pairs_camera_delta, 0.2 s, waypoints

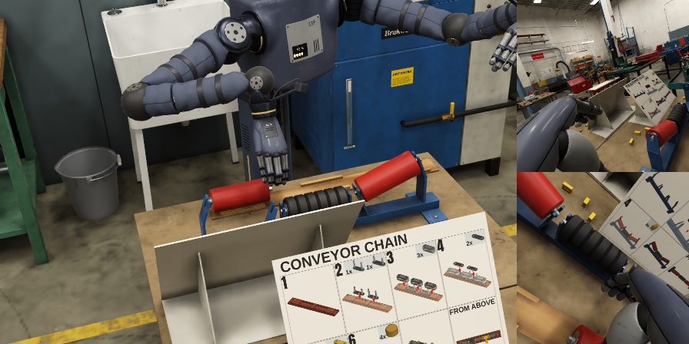R 44 -13 1791, 0 68 73, 27 71 -65, 82, tips 15 -2 124, 21 95 125, 4 95 126, -13 96 122, -28 96 107. L 574 -260 1734, -50 84 19, 32 -3 95, 96, tips 15 12 123, 21 -106 124, 4 -106 125, -13 -107 122, -28 -104 102. Camera 1079, -7 -84 -53

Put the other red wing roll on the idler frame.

R: position x=-39 y=+9 z=+14 rotation rx=+1.2 ry=-0.3 rz=+0.3 grip=+1 thumb thumb_x=+0 thumb_y=+0 thumb_z=+0 index index_x=+0 index_y=+0 index_z=+0 middle middle_x=+0 middle_y=+0 middle_z=+0 ring ring_x=+0 ring_y=+0 ring_z=-1 little little_x=+0 little_y=+1 little_z=+0 | L: position x=+0 y=-1 z=+0 rotation rx=+0.0 ry=+0.0 rz=+0.0
